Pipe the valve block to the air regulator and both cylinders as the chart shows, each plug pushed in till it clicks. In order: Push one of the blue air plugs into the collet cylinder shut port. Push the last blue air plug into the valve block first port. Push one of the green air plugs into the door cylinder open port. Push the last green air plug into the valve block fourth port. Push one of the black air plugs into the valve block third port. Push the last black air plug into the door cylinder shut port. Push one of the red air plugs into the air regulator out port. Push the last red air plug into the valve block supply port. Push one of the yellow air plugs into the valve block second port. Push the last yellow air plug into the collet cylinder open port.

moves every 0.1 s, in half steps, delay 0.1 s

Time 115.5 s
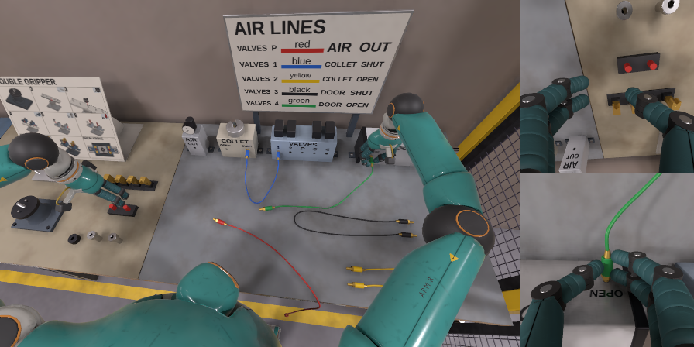C558 R575667361499600508400499505007t500488645i512512647m488511646e572607282 L386644326502600508405500530040t500529645i512472647m488472646e324586278

Rt500496500i500504500m500504500
Rt500496500i500505500m500505500
Ri500503500m500505500
Rt500498500
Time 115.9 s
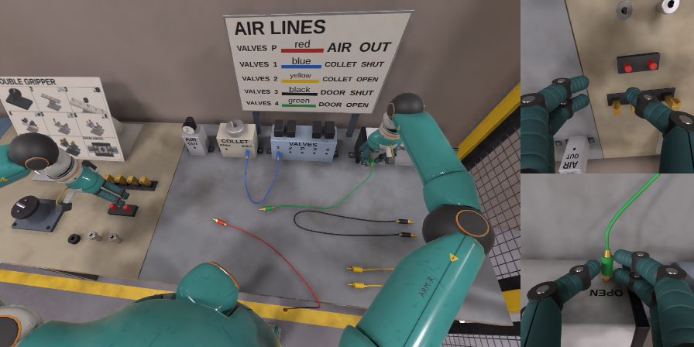C558 R575667361499600508400499505016t500483646i512517647m488515647e572607282 L386644326502600508405500530040t500529645i512472647m488472646e324586278

hold
R500502500503502500500
R499504498506504501500
R500506497507504500500
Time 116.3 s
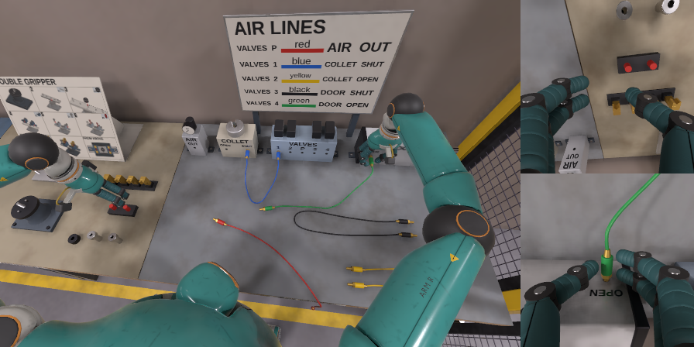C558 R575668361499600509400499506019t500482646i512518647m488518647e573607280 L386644326502600508405500530040t500529645i512472647m488472646e324586278

R500506497506504498500
R500504497504506499500
R499504498506504501500
R499504498
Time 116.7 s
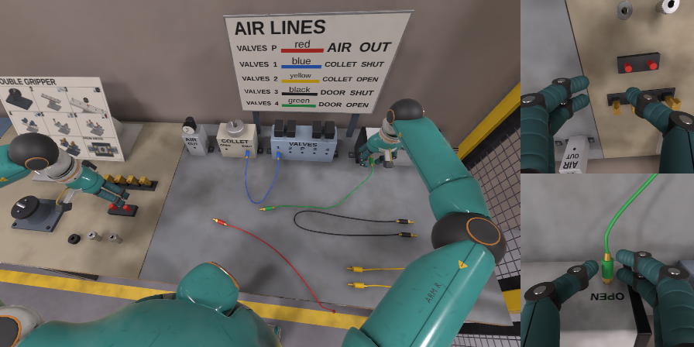C558 R575669360501599513400499510019t500482646i512518647m488518647e575607278 L386644326502600508405500530040t500529645i512472647m488472646e324586278

hold
R500500500500502500500
Rt500504500i500495500m500496500
Rt500505500i500494500m500495500
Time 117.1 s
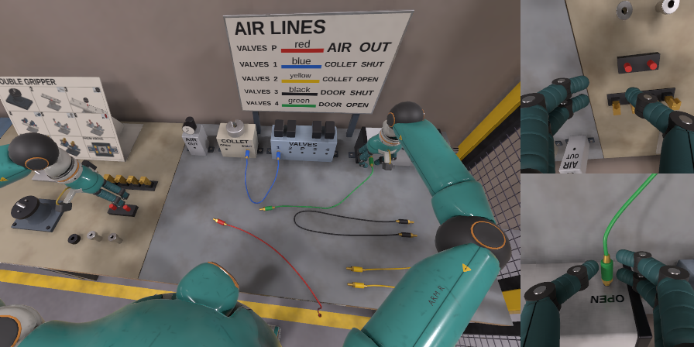C558 R575669360501599515401499511019t500482646i512518647m488518647e576607277 L386644326502600508405500530040t500529645i512472647m488472646e324586278

Rt500505500
Rt500505500i500494500m500495500
Rt500501500i500497500m500495500
Rt500505498i500495498m500497499
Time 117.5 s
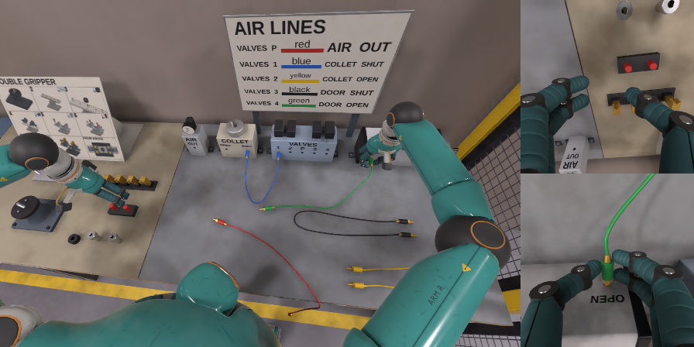C558 R575669360501599515401499511010t500486646i512513647m488514647e576607277 L386644326502600508405500530040t500529645i512472647m488472646e324586278

Rt500515493i500488494m500490495
Rt500524487i500482491m500483492
Rt500526485i500480490m500481490
Rm500481491
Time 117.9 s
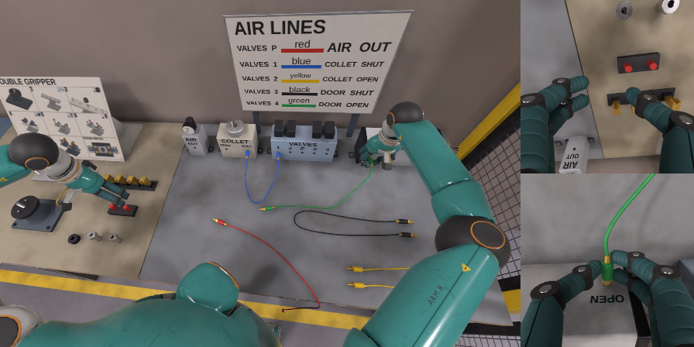C558 R575669360500599515401499511006t500488645i512511646m488512646e576607277 L386644326502600508405500530040t500529645i512472647m488472646e324586278

Rt500524487
hold
Rt500524487
hold
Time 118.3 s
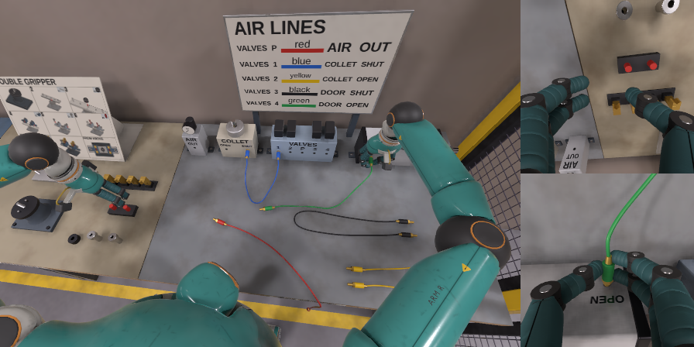C558 R575669360500599515401499511006t500488644i512510646m488512646e576607277 L386644326502600508405500530040t500529645i512472647m488472646e324586278

hold
hold
hold
hold
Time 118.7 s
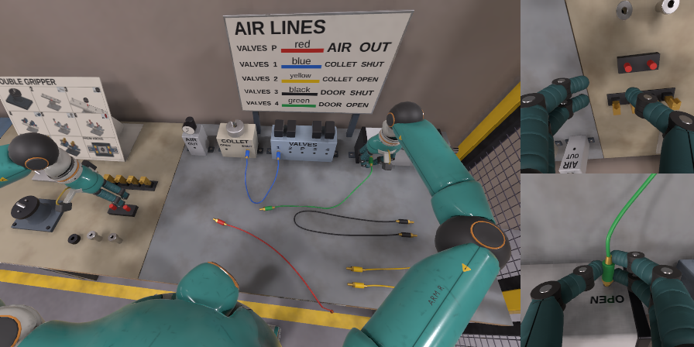C558 R575669360500599515401499511006t500489644i512510646m488512646e576607277 L386644326502600508405500530040t500529645i512472647m488472646e324586278

hold
hold
hold
hold
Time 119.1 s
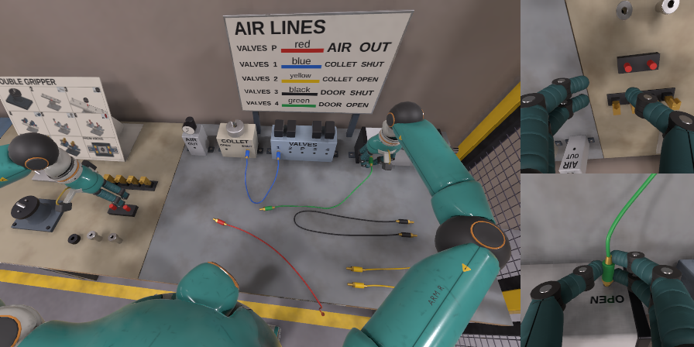C558 R575669360500599515401499511006t500489644i512510646m488512646e576607277 L386644326502600508405500530040t500529645i512472647m488472646e324586278

hold
hold
hold
hold
